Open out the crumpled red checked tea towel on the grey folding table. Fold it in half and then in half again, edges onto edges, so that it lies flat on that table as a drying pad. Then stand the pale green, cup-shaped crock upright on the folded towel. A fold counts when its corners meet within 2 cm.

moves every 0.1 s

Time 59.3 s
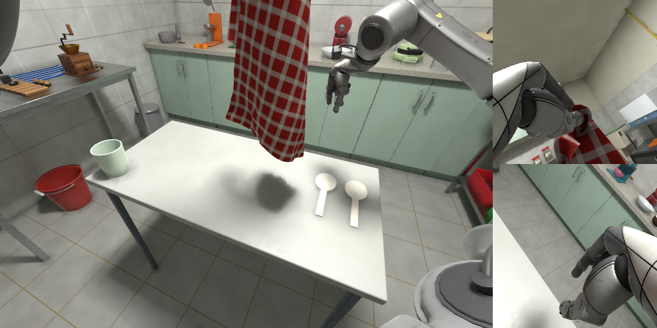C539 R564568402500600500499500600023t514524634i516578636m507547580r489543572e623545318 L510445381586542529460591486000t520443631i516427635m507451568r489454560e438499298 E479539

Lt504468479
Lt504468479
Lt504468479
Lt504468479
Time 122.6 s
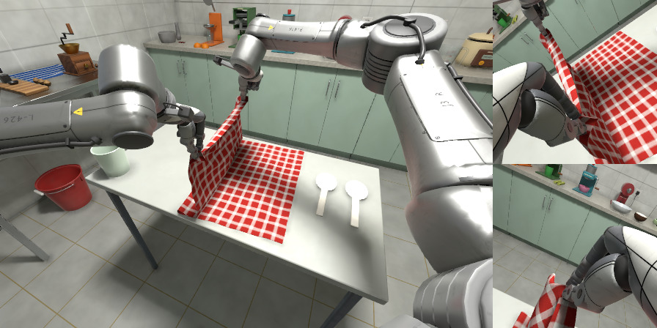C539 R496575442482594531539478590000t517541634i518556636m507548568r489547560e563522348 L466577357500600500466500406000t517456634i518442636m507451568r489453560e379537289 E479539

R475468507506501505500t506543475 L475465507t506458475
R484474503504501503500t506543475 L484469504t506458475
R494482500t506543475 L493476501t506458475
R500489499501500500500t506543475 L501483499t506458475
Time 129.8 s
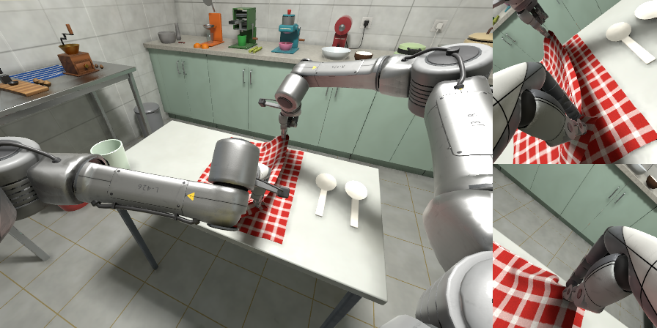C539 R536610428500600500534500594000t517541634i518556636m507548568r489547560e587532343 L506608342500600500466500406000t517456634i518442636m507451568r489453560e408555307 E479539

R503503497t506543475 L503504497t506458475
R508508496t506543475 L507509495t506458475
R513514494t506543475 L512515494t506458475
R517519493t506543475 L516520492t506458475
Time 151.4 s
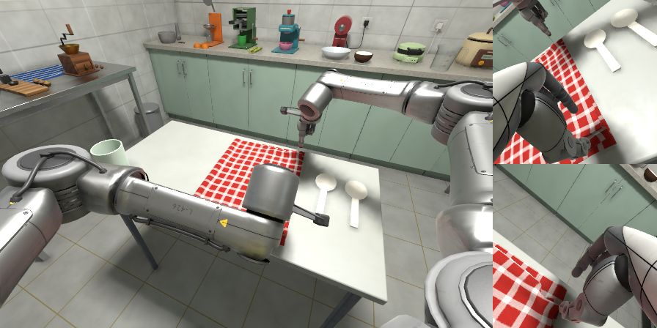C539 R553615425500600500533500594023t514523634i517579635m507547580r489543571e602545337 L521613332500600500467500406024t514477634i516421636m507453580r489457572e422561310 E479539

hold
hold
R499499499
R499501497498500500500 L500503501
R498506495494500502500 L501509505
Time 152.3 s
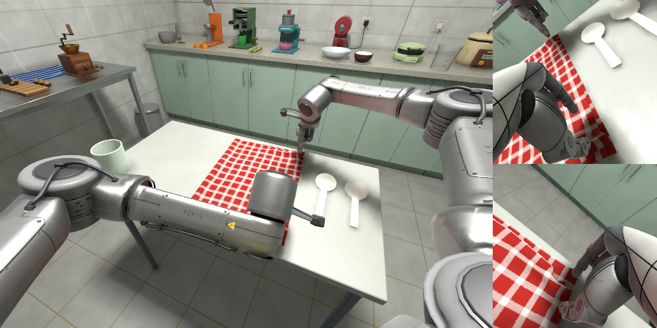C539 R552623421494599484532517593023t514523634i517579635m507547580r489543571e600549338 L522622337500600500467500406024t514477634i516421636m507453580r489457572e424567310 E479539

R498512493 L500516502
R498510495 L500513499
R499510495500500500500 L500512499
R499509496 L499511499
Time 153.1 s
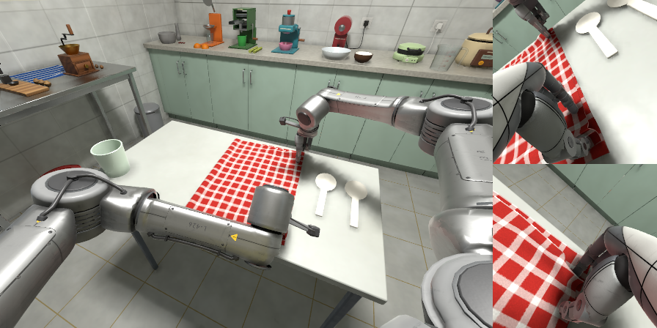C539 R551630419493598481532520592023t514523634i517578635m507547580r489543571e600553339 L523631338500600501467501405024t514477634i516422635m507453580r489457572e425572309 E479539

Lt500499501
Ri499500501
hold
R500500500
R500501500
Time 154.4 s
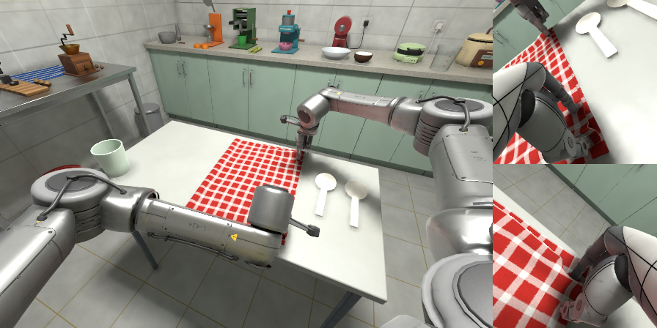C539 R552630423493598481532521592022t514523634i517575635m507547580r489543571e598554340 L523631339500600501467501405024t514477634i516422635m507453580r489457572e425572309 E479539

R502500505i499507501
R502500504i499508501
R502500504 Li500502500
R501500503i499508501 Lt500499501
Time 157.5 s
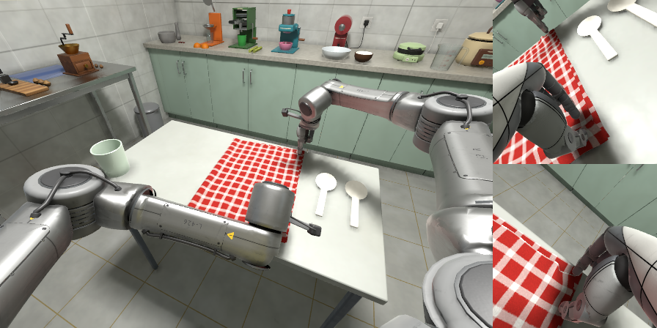C539 R553624425493598482532519593026t514523634i516583637m507547580r489543571e598552340 L522626336500600500467500406009t516467633i517432634m507453571r489455563e423570309 E479539

R498478500507500498500i501495498 L498477498t498509501i499491501m500501506e497485502
R498483500506500498500i500496499 L497483498t498511501i499489501m500500504r500501506e499486502
R498492499503500498500i500498499 L498491499t498511500i500489500m500500502r500501503
R499498499501500499500 Lt498511500i500489500
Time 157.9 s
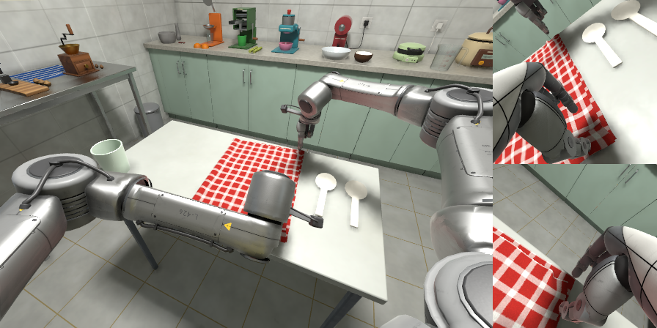C539 R553619425496599489533512594023t514523634i516578636m507547580r489543571e599548339 L521620336500600500467500406027t514479634i516419635m507454577r489456571e423565310 E479539

Lm500500504
hold
hold
R499494498502500499500t500499500i500501500 L493494501t501493500i500504500
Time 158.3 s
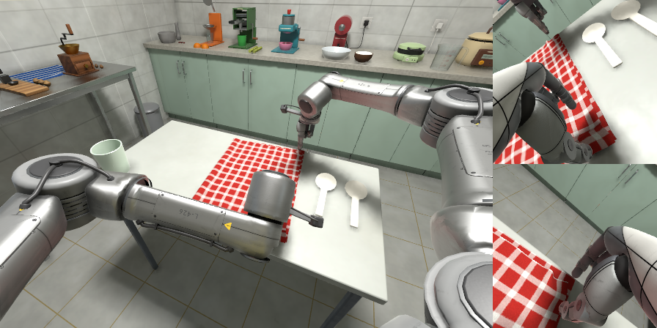C539 R553619425496599489533512594023t514523634i516578635m507547580r489543571e599548339 L521620336500600500467500406036t513485634i516413635m507453580r489456571e423565310 E479539

R499490496505500498500 L485489505t501494500i500505500
R497487492507500498500 L475485512i500505500
R495486487507500498500 L469485519t500497500i500505500
R493489481505500498500 L465488528500499500500t500491499i501510499m500500499r500500499
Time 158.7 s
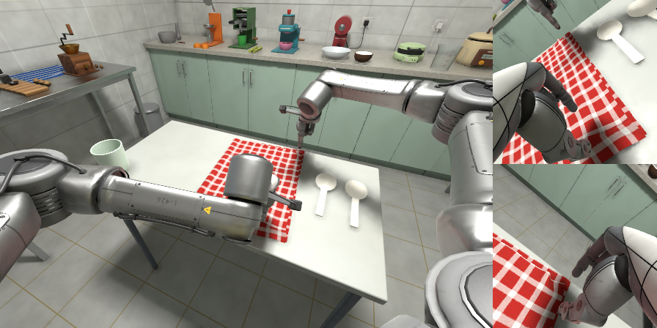C539 R552614422499600498533502594024t514522634i516579635m507547580r489543571e602545337 L510614342500600500467500406026t514479634i516420635m507453580r489456571e414562308 E479539

R492493474503500499500 L465492536t500502500i500501500m500499500r500500501e473492492
R490496470 L466496540t500501500i500499500e478492493
R489498468 L466498543r500500501e481495493
R489499467 L466498544e485498494
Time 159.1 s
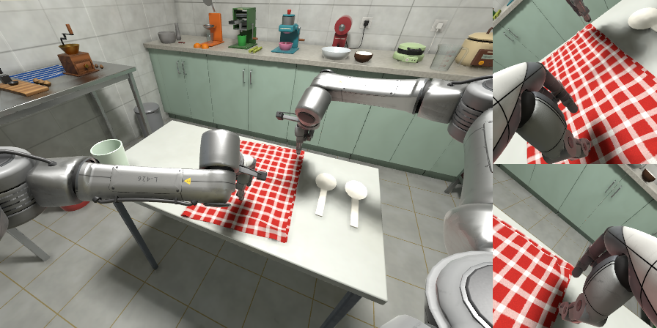C539 R548613410499600501533499594024t514522634i516579635m507547580r489543571e607542333 L496614360500600500468500405026t514478634i517421635m507453580r489456572e404559305 E479539

R488499466 L465499544e488498495
R488499465 L466499544e491497496
R488499466 L467499545e496497498
R488501466 L471500545e504498502
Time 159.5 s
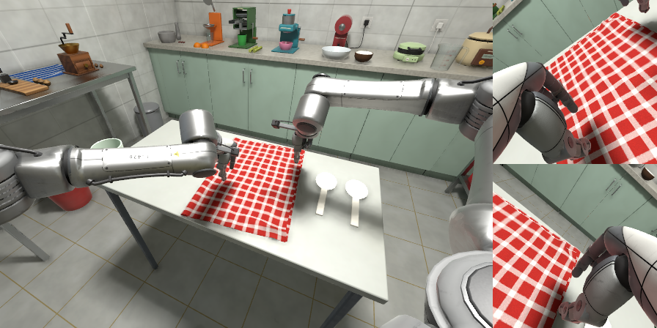C539 R543612398500600501533499594025t514522634i516579635m507547580r489543571e609540331 L484613377500600499468499405026t514478634i517421635m507452580r489456572e401556304 E479539

R489501467 L474500546
R490503469 L480503545
R491504472 L487504543
R492504478 L493504534
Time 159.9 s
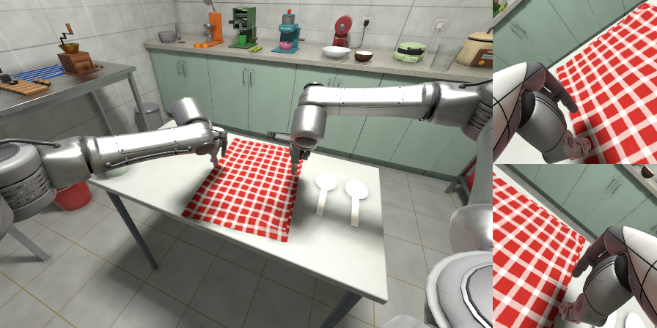C539 R539614384499600501533500595025t514522634i516579635m507547580r489543571e610540330 L475614399500600499468499405026t514478634i517420635m507452580r489456572e407556306 E479539

R494503484 L496502523
R497501491 L498501511
hold
L500499499501500500500
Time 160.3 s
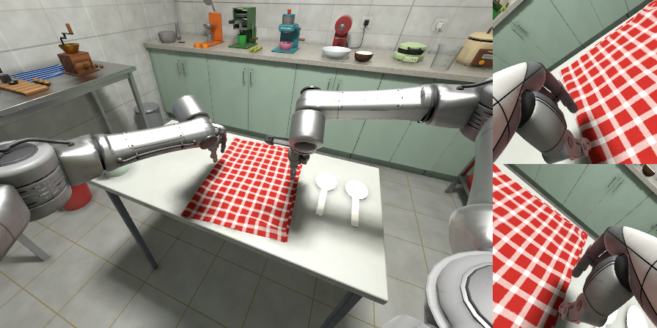C539 R538615382500600500533500594025t514522634i516579635m507547580r489543571e610540331 L474615403500600500468500405026t514478634i517420635m507452580r489456572e412557308 E479539

hold
hold
R499508499 L500509498
R498517498 L499518497
R498525498 L498525497e503514499
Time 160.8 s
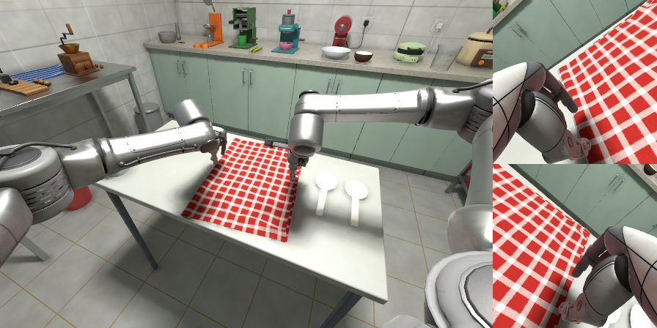C539 R538619382500600500533500595025t514522634i516579635m507547580r489543571e609542331 L474619403500600500468500405026t514478634i517420635m507452580r489456572e412560308 E479539

R499526499 L498526497
R500523499 L499523497
R500519498 L500519498
R500513498 L500512499
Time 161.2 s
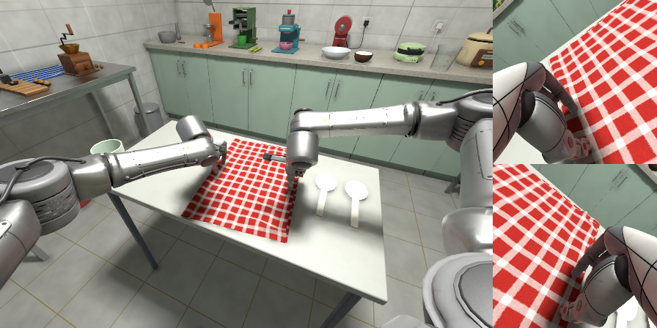C539 R537630381500600499533501595025t514522634i516579635m507547580r489543571e607548333 L474630403500600500468500405026t514478634i517420635m507452580r489456572e413566307 E479539

R499508499 L500509498
R499503499
Ri500501500
L500503499i500501500
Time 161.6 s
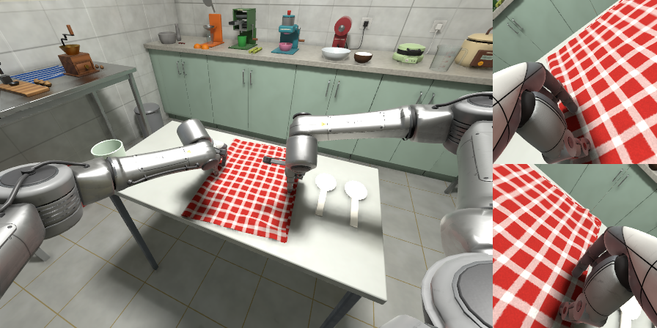C539 R537631382500600500533500594025t514522634i516579635m507547580r489543571e607549334 L474631403500600501468501405026t514478634i516420635m507452580r489456572e413568308 E479539

hold
Rt500502500i500500501 Lt500498500
Rt501505500i500496500 Lt501496500i500504500
hold
Rt501505500i500495500 Lt501496500
Rt501505500 Lt501496500i500504500
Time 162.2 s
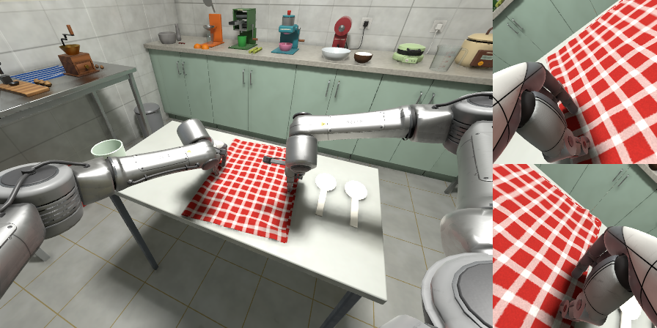C539 R537631382500600500533500594021t514525634i516577635m507547580r489543571e607549334 L474631403500600501468501405022t514476634i516422635m507452580r489456572e413568308 E479539

Ri500495500 Li500504500
Rt501505500i501494500 Lt501496500i500504500
Rt501505500 Li500505500
Rt501505500i501494500 Lt500496500
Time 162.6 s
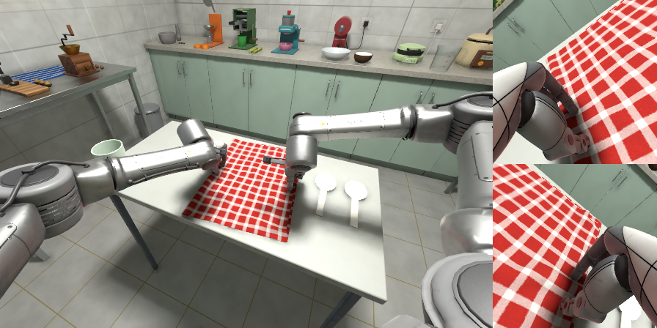C539 R537631382500600500533500594015t515529634i516573636m507547580r489543571e607549334 L474631403500600501468501405018t515473634i516424635m507453580r489456572e413568308 E479539

Rt501505500i500494500 Li500505500
Rt501505500i500494500 Lt500496500i500505500
Rt501505500i500494500 Lt500496500i500505500
Rt501505500i501493500 Lt501496500i501506500
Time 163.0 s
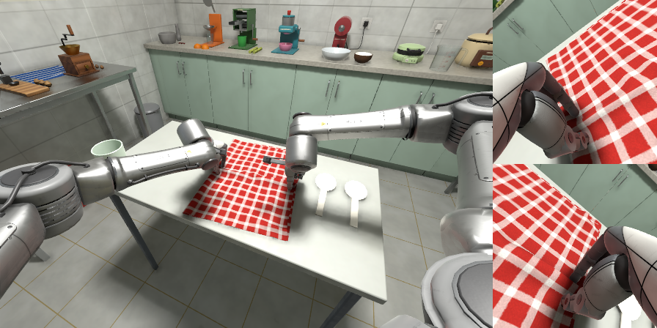C539 R537631382499600500533500594008t516533635i516567636m507547580r489543571e607549334 L474631403500600501468501405013t515470634i516428636m507453580r489456572e413568308 E479539

Rt501506500i501493500 Lt501496500i501506500
Rt501506499i501492499 Lt501496500i501506500
Rt501506499i501492499 Lt501496500i501506500
Rt501506500i501493500 Lt501496500i501507500
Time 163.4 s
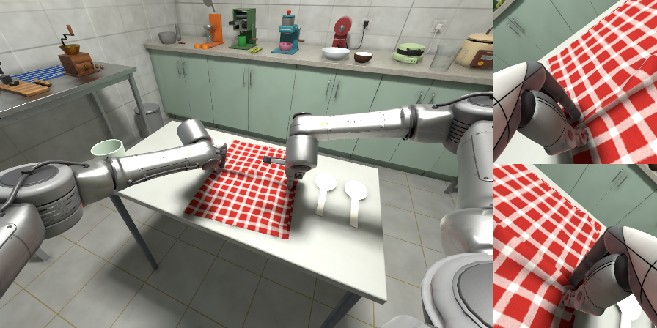C539 R537631382499600500533500594000t516537634i517560636m507547580r489543571e607549334 L474631403500600501468501405006t516465634i517433636m507452580r489456572e413568308 E479539

L499504498t501496500i501507500
Rt501506499i500500499 Lt501496500i501507499
Rt501508497i501491497r500500499 Lt501496500i501506499
Rt501514495i502486495m500500497r500500497 Lt501495500i500501499
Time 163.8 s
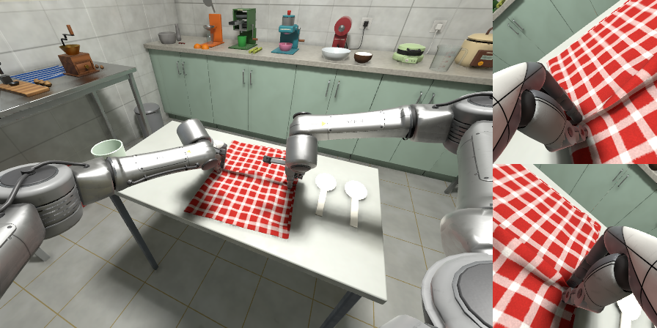C539 R537631382499600500533500594000t516538635i518557636m507547580r489543571e607549334 L474631403500600501468501405000t516462635i518439636m507452580r489456572e413568308 E479539

Rt502519494i503482493 Lt501495500
Rt502520494i503483493m500500496r500500497 Lt501494500
Rt502521494m500500497r500500497 Lt500496499i500505499
Rt503521494m500500497r500500497 Lt501491497i502511497m500501498r500500498
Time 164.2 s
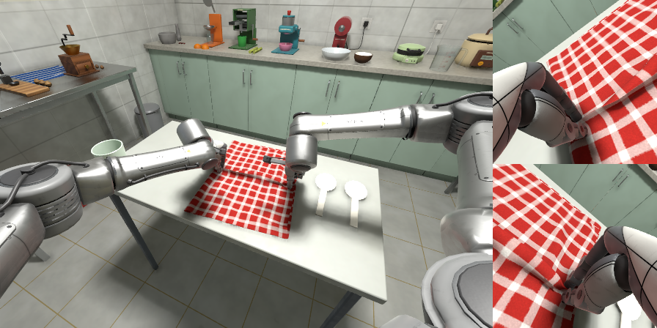C539 R537631382499600500533500594000t516537635i522553635m507547576r489543567e607549334 L474631403500600500468500405000t517459635i517438636m507452580r489456572e413568308 E479539

Rt503521493m500500497r500500497 Lt502486495i503516495m500500496r500500497
Rt503521493m500500497r500501497 Lt502485494i503517494r500500497
Rt502522493i497485493m500500497r500501497 Lt501485494m500500497r500500497
Rt502522493m500500497r500501497 L500503498t501486495m500500497r500500497
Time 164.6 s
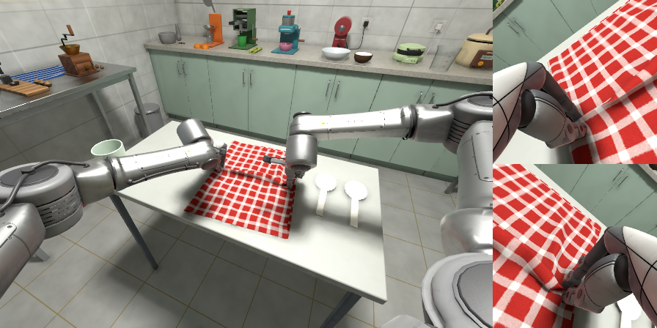C539 R537631382499600500533500594000t516538636i524553635m507547572r489544564e607549334 L474631403500600501468501405000t517458634i518441636m507453577r489456568e413568308 E479539

R500500498t503522493m500500497 L500499498t501486495m500500497r500500497
R500494498t502522493m500501497r500501498 L500494498t501486495m500500497r500500497
R500485499t503522493 L500485499t501486495m500500497r500499497
R499477498t503522493r500502499 L500476498t501486495m500500497r500499497
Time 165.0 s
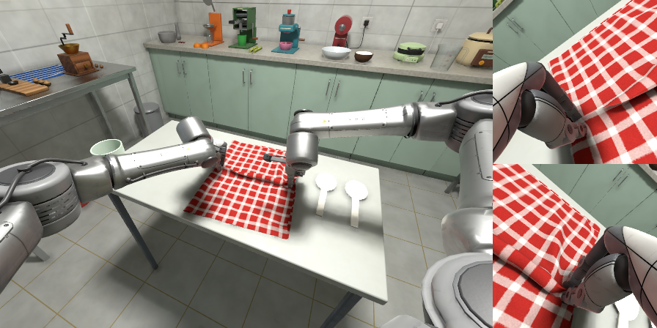C539 R537628381499600500533501594000t516537636i523552635m507548568r489545561e608547333 L474629403500600500468500405000t517458634i518441635m507453573r489456564e413566307 E479539

R499473498t503522493 L499473497t501486495m500500497r500499497
R499475498t503522493 L499475498t501486495m500500497r500499497e500485501
R500480499t503522493 L499480499t501486495m500500497e501486501
R500486499t503522493 L500486499t501486495m500499498r500499499
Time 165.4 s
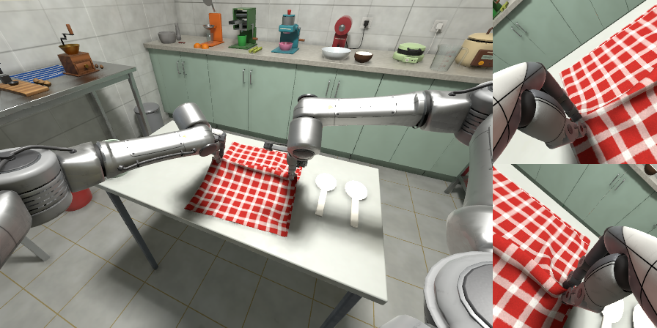C539 R537619381499600500533500595000t516537636i523552635m507548568r489547560e609543331 L474619403500600500468500405000t517458634i518441635m507452569r489455561e411560308 E479539

R500492499t503522493 L500492499t501486495r500499499
R499496499t503522493 Lt501486495m500499499
Rt503522493 Lt501486495
Rt503522493 Lt501486495
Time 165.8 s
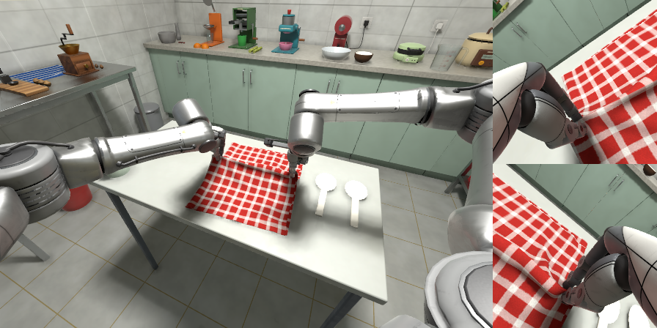C539 R537617381500600500533500594000t516537636i523552635m507548568r489547560e609542331 L474617403500600500468500405000t517458634i518441635m507451568r489454560e411558308 E479539

Rt503522493 Lt501486495
Rt503522493 Lt501486495
R500500499t503522493 Lt501486495
Rt503522493 Lt501486495
Rt503522493 Lt501486495
Rt503522493 Lt501486495
Rt503522493 Lt501486495
Rt503522493 Lt501486495
R499496499501500499500t503522493 L500496499501500500500t501486495
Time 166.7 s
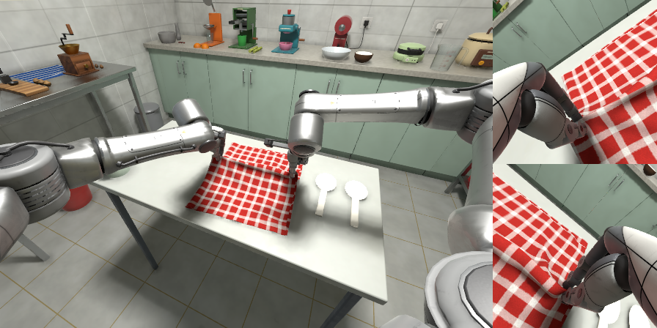C539 R537617382500600500533500594000t516537636i523552635m507548568r489547560e609542331 L474617403500600500468500405000t517458634i518441635m507451568r489454560e411558308 E479539

R500491500503500499500t503522493 L500490500502500499500t501486495
R500483502505499498500t503522493 L500482501505500498500t501486495
R501475503507500498500t503522493 L500475503507500498500t501486495
R502469504508500497500t503522493 L501470504508500497500t501486495
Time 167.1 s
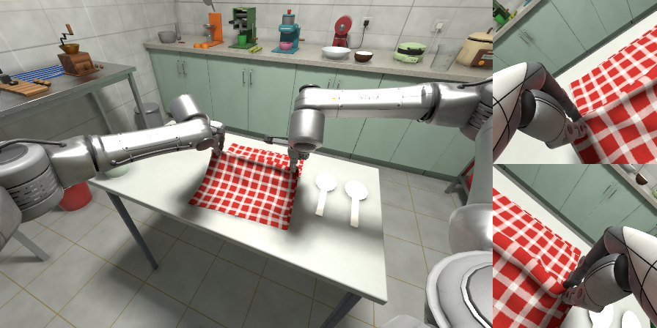C539 R538611383502600506532494594000t516537636i523552635m507548568r489547560e609539330 L475611404502600506468507406000t517458634i518441635m507451568r489454560e409557307 E479539

R503466505509500497500t503522493 L501467505509500497500t501486495
R503466507510500496500t503522493 L502466507510500497500t501486495
R503467510510500496500t503522493 L503467510510500497500t501486495e500493500
R504468513509500497500t503522493 L504468513509500496500t501486495e504491502
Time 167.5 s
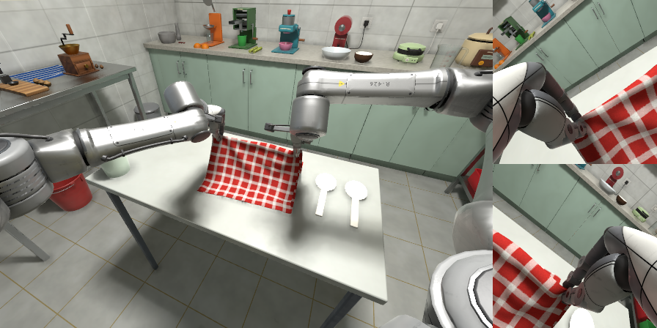C539 R540597387507598520531479593000t516537636i523552635m507548568r489547560e610535329 L476597408506598520469520407000t517458634i518441635m507451568r489454560e407554306 E479539

R505469516508500497500t503522493 L505469515508500497500t501486495
R506470517508500497500t503522493e499490498 L506470517508500497500t501486495
R506471518509500497500t503522493 L506470518509500497500t501486495
R506472517508500498500t503522493 L505473517508500497500t501486495
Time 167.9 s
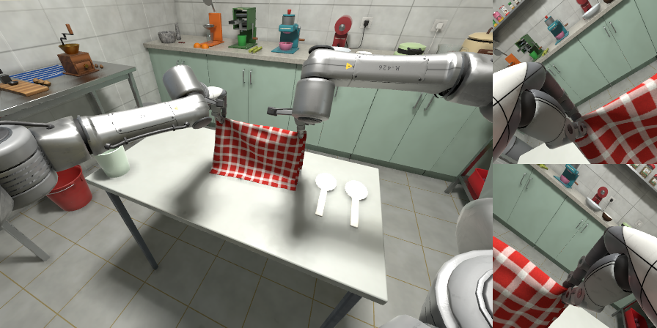C539 R542585395511595531530468590000t516537636i523552635m507548568r489547560e611530327 L479585416511595531470532410000t517458634i518441635m507451568r489454560e410550308 E479539

R505474516508500498500t503522493 L505474516508500497500t501486495
R504478513507500498500t503522493 L505478513507500498500t501486495
R503483510505500498500t503522493 L503483509505500499500t501486495
R502489505503500499500t503522493 L501489505503500499500t501486495
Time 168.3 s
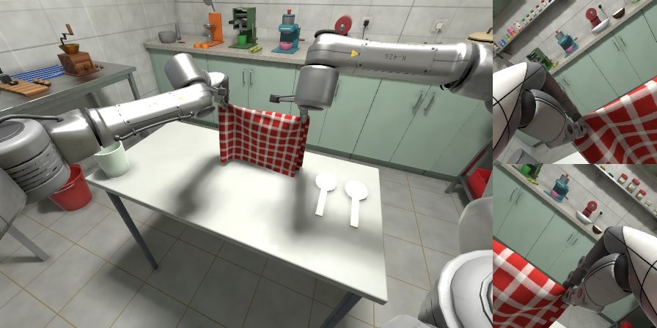C539 R544576402513591539529459586000t516537636i523552635m507548568r489547560e611528326 L481576423513591538470541414000t517458634i518441635m507451568r489454560e415549309 E479539

R501494501t503522493 L500495501502500499500t501486495
Rt503522493 Lt501486495
R499499499t503522493 Lt501486495
Rt503522493 Lt501486495
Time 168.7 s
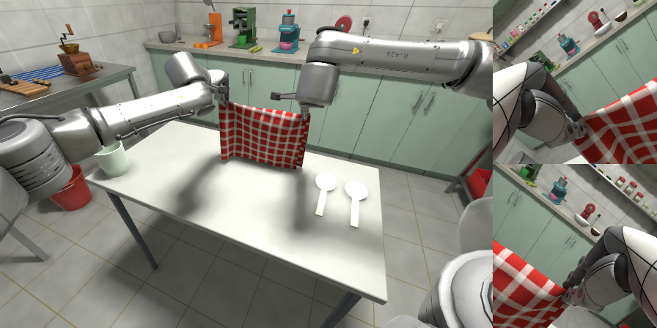C539 R545575402513591540529458586000t516537636i523552635m507548568r489547560e611528326 L481574424514591540471542414000t517458634i518441635m507451568r489454560e415549309 E479539

Rt503522493 Lt501486495
Rt503522493 Lt501486495
Rt503522493 Lt501486495
Rt503522493 Lt501486495
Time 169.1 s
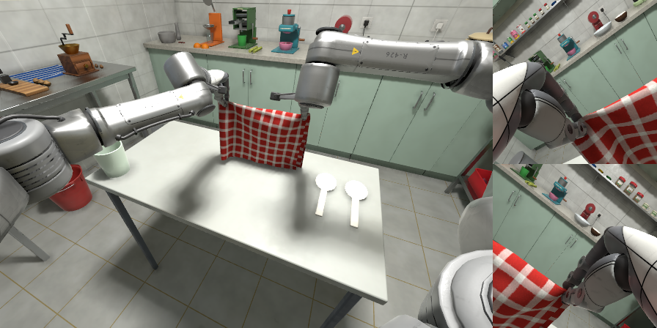C539 R545575402513591540529458586000t516537636i523552635m507548568r489547560e611528326 L481575424514591540471542414000t517458634i518441635m507451568r489454560e415549309 E479539

Rt503522493 Lt501486495
Rt503522493 Lt501486495
Rt503522493 Lt501486495
Rt503522493 Lt501486495
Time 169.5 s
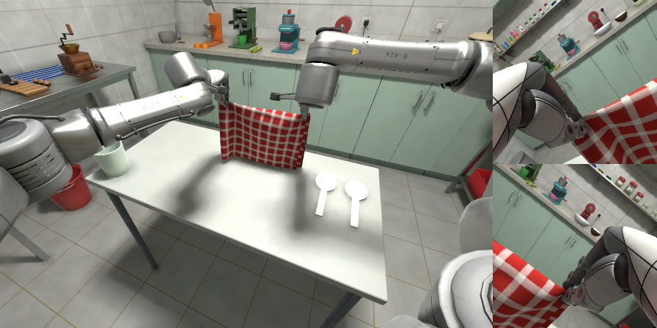C539 R545575402513591540529458586000t516537636i523552635m507548568r489547560e611528326 L481575424514591540471542414000t517458634i518441635m507451568r489454560e415549309 E479539

Rt503522493 Lt501486495
Rt503522493 Lt501486495
Rt503522493 Lt501486495
Rt503522493 Lt501486495
